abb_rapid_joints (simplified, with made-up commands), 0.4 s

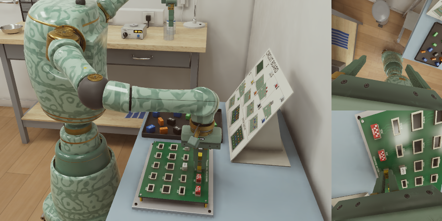R joints 85 62 -81 70 -127 102 71, 533 -495 54, 1 0 -100, -100 9 -1, 11. L joints 135 46 -98 107 162 -124 105, 427 211 318, 0 0 -100, 0 -100 0, 110. Torso joints 298. Base. Camera 461 -1264 654, -3 88 -48, 100 4 0
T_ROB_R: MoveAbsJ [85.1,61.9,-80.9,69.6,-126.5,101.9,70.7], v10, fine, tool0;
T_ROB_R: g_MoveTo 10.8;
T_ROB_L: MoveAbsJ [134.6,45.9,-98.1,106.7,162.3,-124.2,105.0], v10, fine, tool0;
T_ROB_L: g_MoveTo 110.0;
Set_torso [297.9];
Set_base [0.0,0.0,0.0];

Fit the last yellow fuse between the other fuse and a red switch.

T_ROB_R: MoveAbsJ [83.5,61.2,-80.6,68.3,-125.9,99.9,70.9], v20, fine, tool0;
T_ROB_R: g_MoveTo 0.0;
T_ROB_L: MoveAbsJ [134.5,45.5,-98.2,106.2,162.3,-124.3,104.9], v10, fine, tool0;
Set_base [0.0,0.2,0.0];
